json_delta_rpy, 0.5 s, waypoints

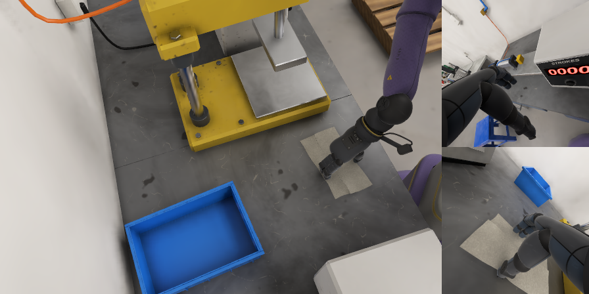R 193 -410 15, -1 0 -100, 78 -63 -1, 73, tips 17 -3 106, 26 86 106, 7 86 106. L 348 -41 250, 0 0 -100, -100 0 0, 83, tips 17 11 104, 26 -92 107, 7 -92 107. Camera 618 -421 868, -35 -30 -89, -48 87 -11

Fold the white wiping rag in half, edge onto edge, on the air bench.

{"right": {"position": {"x": 3.7, "y": -3.9, "z": -0.8}, "rotation": {"roll": 0.3, "pitch": 0.9, "yaw": 0.0}, "grip": 0.65, "thumb": {"thumb_x": 0.0, "thumb_y": 10.9, "thumb_z": 0.6}, "index": {"index_x": 0.0, "index_y": -10.9, "index_z": 0.4}, "middle": {"middle_x": 0.0, "middle_y": -6.9, "middle_z": 0.4}}, "left": {"position": {"x": -0.1, "y": -0.3, "z": 0.1}, "rotation": {"roll": 0.0, "pitch": -0.1, "yaw": 0.0}}}
